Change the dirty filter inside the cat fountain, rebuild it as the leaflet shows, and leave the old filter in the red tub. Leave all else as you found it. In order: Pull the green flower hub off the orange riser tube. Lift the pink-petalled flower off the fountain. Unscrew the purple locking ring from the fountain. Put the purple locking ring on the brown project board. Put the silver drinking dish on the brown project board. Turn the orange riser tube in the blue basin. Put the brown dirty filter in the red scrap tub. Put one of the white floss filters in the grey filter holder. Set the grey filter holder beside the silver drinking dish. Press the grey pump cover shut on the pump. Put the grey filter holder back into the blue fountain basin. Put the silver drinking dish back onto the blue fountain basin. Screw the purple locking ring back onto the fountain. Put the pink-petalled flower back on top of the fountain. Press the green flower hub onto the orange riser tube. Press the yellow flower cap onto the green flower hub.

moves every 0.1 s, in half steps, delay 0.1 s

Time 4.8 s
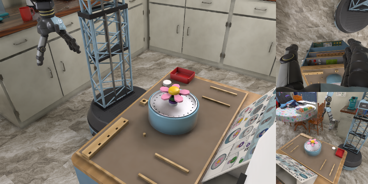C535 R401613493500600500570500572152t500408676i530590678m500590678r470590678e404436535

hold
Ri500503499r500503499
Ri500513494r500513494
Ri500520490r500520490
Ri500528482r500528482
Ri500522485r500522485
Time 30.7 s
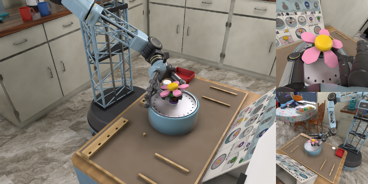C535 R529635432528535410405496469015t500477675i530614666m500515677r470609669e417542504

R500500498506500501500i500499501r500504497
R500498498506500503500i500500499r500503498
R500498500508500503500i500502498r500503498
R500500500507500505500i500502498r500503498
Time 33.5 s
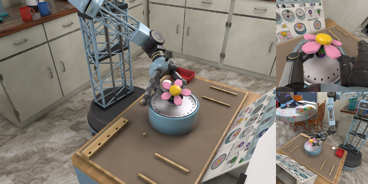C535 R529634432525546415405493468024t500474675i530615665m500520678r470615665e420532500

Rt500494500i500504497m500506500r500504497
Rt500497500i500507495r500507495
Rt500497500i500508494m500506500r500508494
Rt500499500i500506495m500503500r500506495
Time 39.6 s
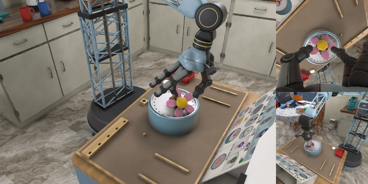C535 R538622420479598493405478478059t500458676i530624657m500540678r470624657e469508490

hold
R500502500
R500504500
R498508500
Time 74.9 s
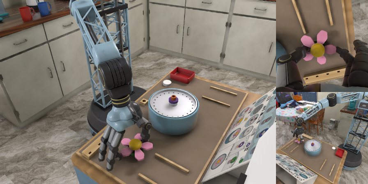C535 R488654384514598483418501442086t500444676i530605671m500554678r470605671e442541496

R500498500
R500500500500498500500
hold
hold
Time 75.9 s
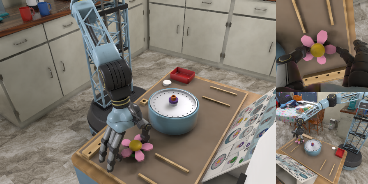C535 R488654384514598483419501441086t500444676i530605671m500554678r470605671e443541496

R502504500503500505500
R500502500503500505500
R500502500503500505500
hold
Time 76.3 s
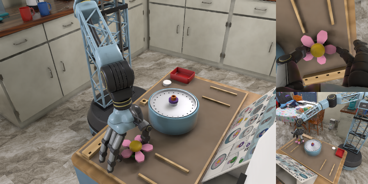C535 R488655384511598486419501441086t500444676i530605671m500554678r470605671e447542495

R500502498
R498502500
hold
R502504500
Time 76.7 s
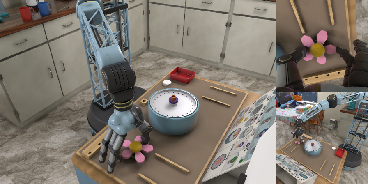C535 R488656384510599486419500442086t500444676i530605671m500554678r470605671e449543495

Rt500505500
R500504502
hold
hold
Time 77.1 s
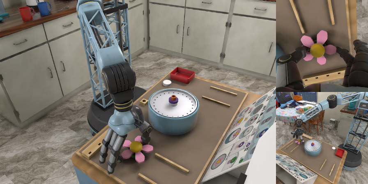C535 R488656384510599486419500442085t500445676i530605671m500553678r470605671e449543495

R500498500t500501500i500515490m500500499r500515490
Ri500517489r500516489
Rr500515489
Ri500509493m500499500r500509493
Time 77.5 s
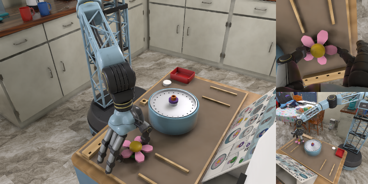C535 R488656384510599486419500442084t500445676i530619662m500552678r470618662e449543495

hold
Rt500502500
Rt500498500m500503501
Rt500493500m500507501
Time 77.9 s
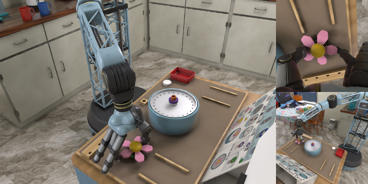C535 R488656384510599486419500442084t500446676i530624658m500553678r470625657e449543495

Rt500488500m500511500
Rt500484500m500511500
Rt500482499m500510500
Rt500484499m500506500
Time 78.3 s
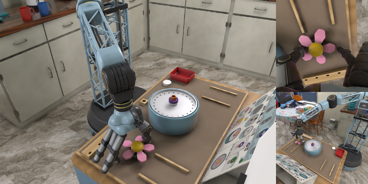C535 R488656384510599486419500442111t500431676i530624658m500565679r470625657e449543495

Rt500496500
R500500500t500503500
hold
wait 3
R504490503
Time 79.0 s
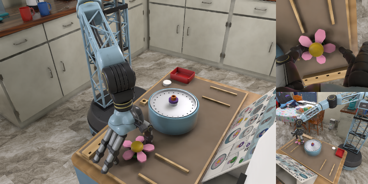C535 R488656384510599486419500442116t500429676i530624658m500568678r470625657e449543495

R508478503
R506464503
R502458502
R500452502
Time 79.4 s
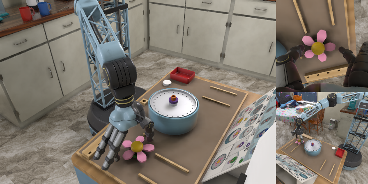C535 R489650385510599486419500442116t500429676i530624658m500568678r470625657e445538495

R502450502502500500500t500502500m500499499
R503444507504498501500m500498500
R508444512504494503500t500508501i500498502m500489501r500497502
R517440521504490503500t500502500i500501499m500498500r500500499
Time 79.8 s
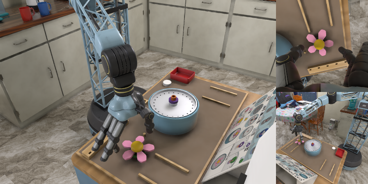C535 R490639386509599487420500440111t500431676i530624658m500565678r470624658e440530494

R523442530506490503500t500504500m500496500r500501499
R528444537506492503500m500498499
R531452542506490503500t500504500m500496500
R535464543506490503500m500496500
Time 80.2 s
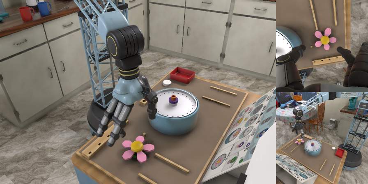C535 R495628393507599490424499435102t500435676i530624658m500560678r470625656e435520494

R537476543506490503500t500505500m500495500
R543484546506490503500m500495500
R546488551506490503500t500505500m500495500
R548488553506490503500t500507500m500495500
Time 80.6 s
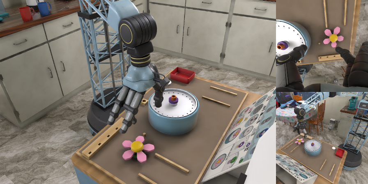C535 R503625403505600494429499430093t500439676i530624658m500555678r470625657e435515494

R549488553504490503500t500501500i500501499
R551490556504490503500t500507500i500498501m500487499r500496504
R551494556504490503500t500499500i500501499m500498500r500499500
R549494553506492503500t500503500m500497500r500500499
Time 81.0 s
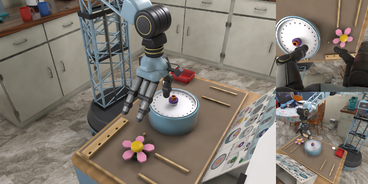C535 R513622414504600496434499425079t500444676i530620661m500546678r470623659e436510493

R548494551506492503500t500505500m500498500r500502498
R545496546504492503500t500509500
R539500541504492503500t500511500i500503497m500495500
R532504536504492503500t500504500i500502498m500492500r500498502
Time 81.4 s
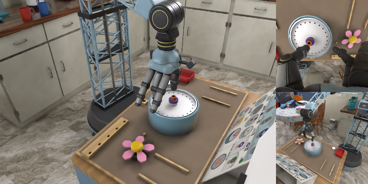C535 R522622423502600498438499422071t500450676i530622659m500544678r470625657e439507493

R529508530t500509499i500498502m500484498r500493506
R526520527502496500500t500502500i500503497m500499500r500501500
R522530522502498500500t500504500m500501500
R517536517502498502500t500501500m500503501
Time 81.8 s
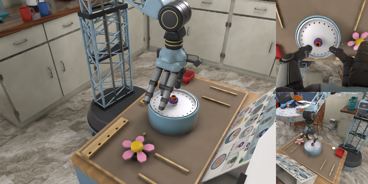C535 R527626429501600500440500420059t500455676i530621660m500537678r470623658e442509492

R514532513t500504500i500502498m500494500r500499501
R508520510t500503500i500504496m500500501r500501500
Rt500504500i500504497m500497500r500500501
Rt500502500i500505496m500504500r500501499
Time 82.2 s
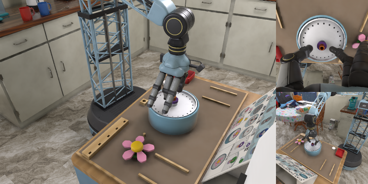C535 R529630431500600500441500419054t500458676i530621661m500536678r470625657e445511492

Ri500505496
Ri500502498
hold
hold
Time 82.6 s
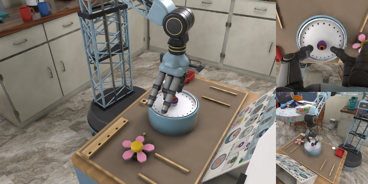C535 R529630431500600500441500419056t500459676i530625657m500539678r470625657e444511492

R500506500
R500512500t500504499i500498501m500494499r500498501
R500518500498500502500t500501500i500499500m500499500r500500501
R500518500t500503500m500496500
R500520502498498502500t500508499i500497503m500488498r500497503
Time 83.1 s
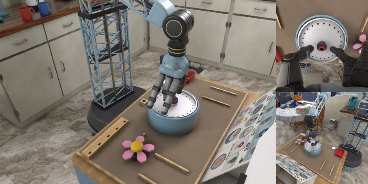C535 R529633431499600499441499420052t500461675i530623658m500536678r470624658e445512491

R498520500t500502500i500501499m500499500r500501500
R498518500498500502500t500503500i500500501m500496500r500500501
R498514502t500498501i500502498m500505502r500502498
R500508502m500503501
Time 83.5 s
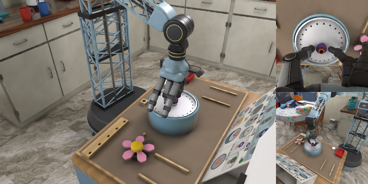C535 R529636431498600498441497419044t500465675i530624657m500531677r470624657e446514491

Rr500501499
Ri500504496
Ri500505496r500503497
Rr500503497
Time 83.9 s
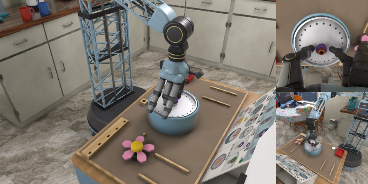C535 R529637431498600498441497419048t500463676i530620661m500534678r470622659e446514491

Ri500504496r500503497
Rt500502500i500501499m500498500r500503497
Rt500503499m500496499
R500500502498500500500t500506499i500495504m500491498r500500499
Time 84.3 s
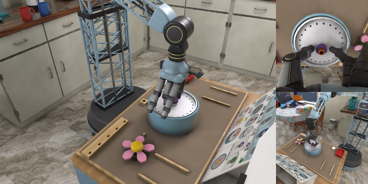C535 R529637431498600498441497419047t500464676i530625657m500533678r470621660e446514491

Rt500503500i500500499m500497500r500504497
Rt500504501i500501499m500496501
Rt500504501m500497501
Rt500505500
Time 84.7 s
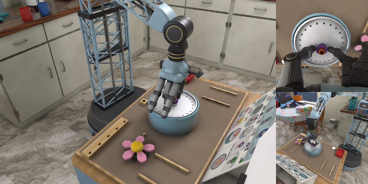C535 R529637431498600497441497419037t500468676i530624657m500528678r470622660e446514491

Rt500502499i500499501m500497499
Rt500506498i500494505m500490497r500499501
Rt500510496i500493506m500483494r500495505
Rt500511496i500492506m500483494r500491507
Rt500512496i500492506m500482494r500491507
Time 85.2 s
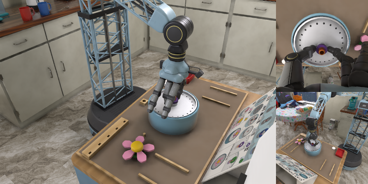C535 R529637431498600497441497419033t500470676i530620661m500526678r470620661e446514491

Rt500512497i500492506r500492506
Ri500492505r500492505
Ri500492505r500492505
Ri500492505r500493505
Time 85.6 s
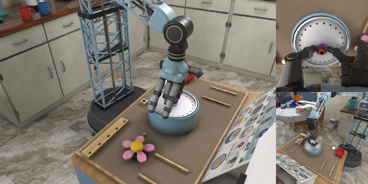C535 R529637431498600497441497419032t500470675i530610668m500526678r470609669e446514491

Ri500492505r500492505
R500496500i500492505r500495503
Ri500491504r500501499
R500494500r500501499
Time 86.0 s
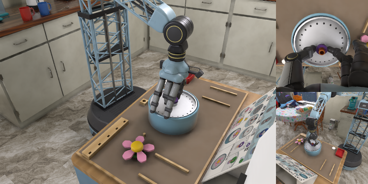C535 R529637431498600497441497419032t500470675i530601674m500526678r470601674e446514491

R500494500i500495502r500499500e498502500
R500492500
R500492500r500496502
R500490500
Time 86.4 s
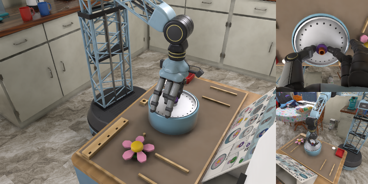C535 R529636431498600497441497419032t500470676i530595676m500526678r470601674e445514491

Rr500496502
hold
hold
hold
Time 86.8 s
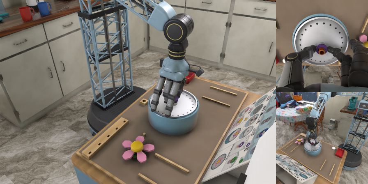C535 R529635431498600497441497419032t500470676i530595676m500526678r470597676e445513491

hold
R500498500
R500500500
R500504500
R500504500
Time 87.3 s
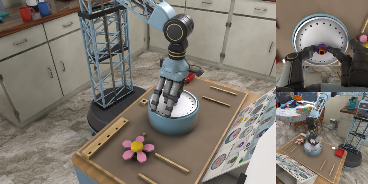C535 R529636431498600497441497419032t500470676i530595676m500526678r470597676e446514491

R500504500
R500504502
R500504502
R500506502
hold
R500506502
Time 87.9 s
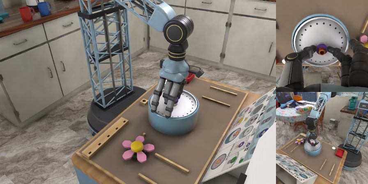C535 R529637431498600497441497419032t500471675i530595676m500526678r470597676e446514491

R500508500
hold
R500508502
hold
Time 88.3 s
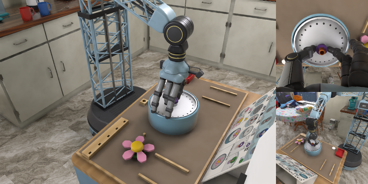C535 R529638431498600497441497419032t500471675i530595676m500526678r470597676e446515491

R500502502
R500504500
R500506500
hold
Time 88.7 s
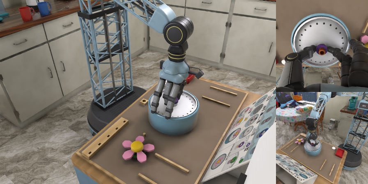C535 R529638431498600497441497419032t500471675i530595676m500526678r470597676e446515491

hold
R500504500
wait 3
R500502500t500508498m500487496r500499500
Rt500503499m500495499
Rt500499500m500501500r500501500
Rr500501500
Rt500499500m500501500
Rt500499500
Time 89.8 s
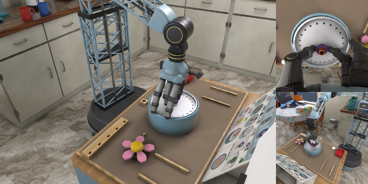C535 R529638431498600497441496419036t500469676i530595676m500528678r470597676e446515491

Rt500497500m500503500
Rt500495500m500504500
Rt500495500
Rt500495500
hold
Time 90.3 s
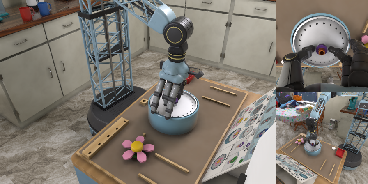C535 R529638431498600497441496419044t500465675i530595676m500532678r470597676e446515491

hold
hold
R500494500m500499500
R500486500502500500500i500530481m500501500r500527481
R500480500502500498500t500500501m500498500
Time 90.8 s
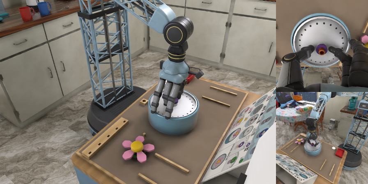C535 R529637431498600497441497419046t500463675i530600674m500532678r470602673e446514491

R498476500502500498500t500504500i500521486m500493499r500519487
R498474500504500499500t500501500i500508493m500499500r500509493
R500474500504500499500t500503500i500503497m500500501
R502474500t500504500m500499500
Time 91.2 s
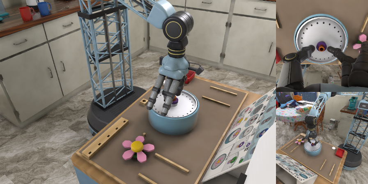C535 R529632431499600499441499419041t500465676i530623658m500529678r470624657e445512491

R500474500t500506500m500496500
R500478500m500495500
R500484500t500504500m500496500
Rt500504500
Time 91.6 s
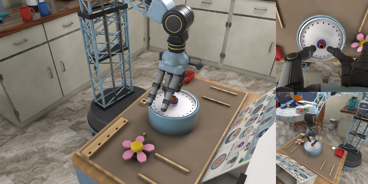C535 R529628431500600500441499419032t500470676i530624657m500525678r470625657e444509492

R500496502t500500501
Rt500503499i500498502m500494498r500499501
Rt500501500i500501500m500499500r500500499
Rt500505500m500498500
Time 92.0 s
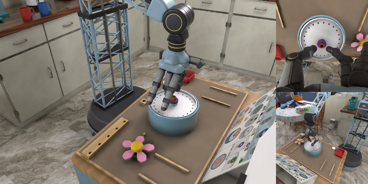C535 R529627431500600500441500419026t500472675i530624657m500521677r470624657e444509492

Rm500497501
Rt500504500r500503498
Rt500505500m500496500
Rt500505500m500495500
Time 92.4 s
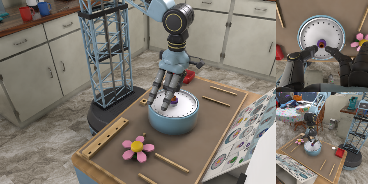C535 R529627431499600500441500419019t500477676i530624658m500519678r470623659e444509492

Ri500501499m500495500
Rt500505500m500495500
Rt500505500m500495500
Rm500495500
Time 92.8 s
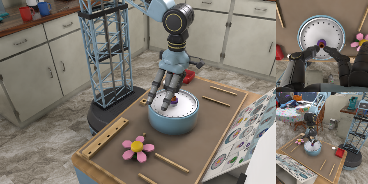C535 R529627431499600500441500419008t500482676i530623658m500513678r470624657e444509492

Rt500505500m500495500
Rt500505500m500495500
hold
Rt500505500
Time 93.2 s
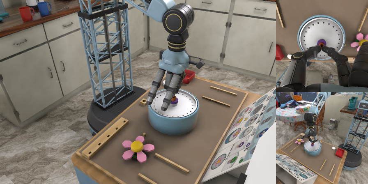C535 R529627431499600500441500419000t500487676i530623658m500508678r470625657e444509492

Rt500501500m500498499
Rt500505498i500499500m500491496r500497502
Rt500509496i500496503m500485493r500493506
Rt500511495i500492506m500481491r500493506
R500500500t500511495i500493505r500492506
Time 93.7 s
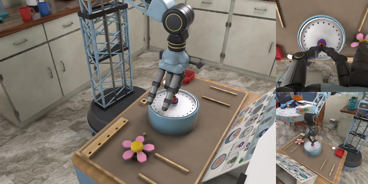C535 R529627431499600500441500419000t500489676i530615665m500507678r470619661e444509492

R498504500i500495504r500492506
R498506500i500498501r500492506
R498508500r500492505
R500506500i500500499r500492505
